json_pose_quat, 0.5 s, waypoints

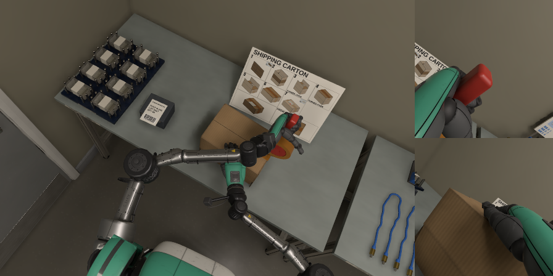R 556 58 977, 58 30 -75, 67 35 66, 1, tips 46 97 88, 23 113 121, 5 115 124, -12 112 120, -32 103 103. L 671 -132 1254, 42 -90 -13, -91 -41 -7, 50, tips -18 26 107, 20 -41 66, 4 -37 66, -8 -32 63, -22 -77 101. Base. Camera 96 20 2122, 41 12 -91, 44 -90 8
{"right": {"position": [0.556, 0.058, 0.977], "rotation": [0.184, 0.486, 0.801, 0.299], "gripper": 0.001, "thumb": [0.046, 0.097, 0.088], "index": [0.023, 0.113, 0.121], "middle": [0.005, 0.115, 0.124], "ring": [-0.012, 0.112, 0.120], "little": [-0.032, 0.103, 0.103]}, "left": {"position": [0.671, -0.132, 1.254], "rotation": [0.333, 0.618, -0.426, 0.570], "gripper": 0.050, "thumb": [-0.018, 0.026, 0.107], "index": [0.020, -0.041, 0.066], "middle": [0.004, -0.037, 0.066], "ring": [-0.008, -0.032, 0.063], "little": [-0.022, -0.077, 0.101]}, "base": [0.000, 0.000, 0.000]}

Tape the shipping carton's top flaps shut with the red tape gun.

{"right": {"position": [0.557, 0.057, 0.968], "rotation": [0.174, 0.491, 0.804, 0.287], "gripper": 0.000, "index": [0.020, 0.108, 0.123], "middle": [0.002, 0.102, 0.127], "ring": [-0.015, 0.107, 0.120], "little": [-0.032, 0.106, 0.101]}, "left": {"position": [0.677, -0.106, 1.258], "rotation": [0.346, 0.608, -0.413, 0.583], "gripper": 0.051, "thumb": [-0.018, 0.026, 0.108], "index": [0.020, -0.043, 0.062], "middle": [0.004, -0.038, 0.064], "ring": [-0.008, -0.032, 0.061]}}
